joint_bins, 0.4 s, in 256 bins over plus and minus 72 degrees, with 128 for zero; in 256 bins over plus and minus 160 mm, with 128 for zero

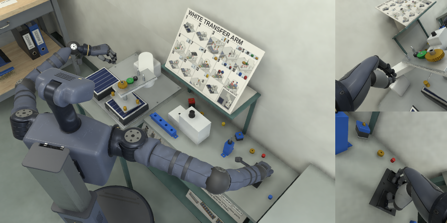R joints 86 106 -129 72 137 -15 -38, 257 -757 741, 0 0 -100, 87 -49 0, 20, tips 16 22 106, 17 70 107, 6 44 71, -10 40 63, -21 39 57. L joints 67 37 -59 77 114 -49 -50, 651 84 987, 20 -48 -86, -32 79 -52, 0, tips 15 -41 124, 23 -50 125, 7 -50 125, -10 -41 61, -22 -40 55. Torso joints 638. Base. Camera -496 -497 2101, 61 15 -78, 22 -98 -2

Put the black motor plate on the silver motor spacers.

102 133 156 139 114 127 145 13 128 129 126 128 126 127 128 128 124 128 128 124 128 129 125 128 129 128 128 129 128 128 0 128 128 128 128 128 128 128 128 128 128 128 128 128 128 128 128 128 128 128
